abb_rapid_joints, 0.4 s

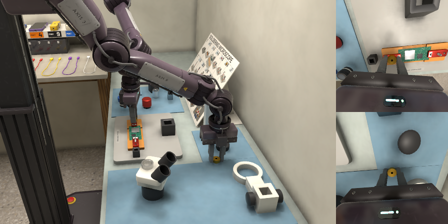R joints 25 -9 5 39 22 -62 70, 526 -174 17, 0 0 -100, 100 1 0, 24. L joints 34 30 -93 92 -52 -48 -54, 261 73 49, 2 0 -100, -18 -98 0, 25. Torso joints 888. Base. Camera 269 -968 655, 10 86 -49, 99 -12 -1
T_ROB_R: MoveAbsJ [25.1,-9.3,4.5,38.9,21.8,-61.9,69.8], vmax, fine, tool0;
T_ROB_R: g_MoveTo 24.5;
T_ROB_L: MoveAbsJ [34.1,29.7,-92.7,92.4,-51.5,-48.4,-54.3], vmax, fine, tool0;
T_ROB_L: g_MoveTo 25.0;
Set_torso [888.2];
Set_base [0.0,0.0,0.0];

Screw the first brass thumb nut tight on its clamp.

T_ROB_R: g_MoveTo 12.5;
T_ROB_L: MoveAbsJ [36.0,29.2,-94.9,92.2,-52.1,-47.0,-60.1], vmax, fine, tool0;
T_ROB_L: g_MoveTo 0.0;
Set_base [-0.1,0.1,0.0];
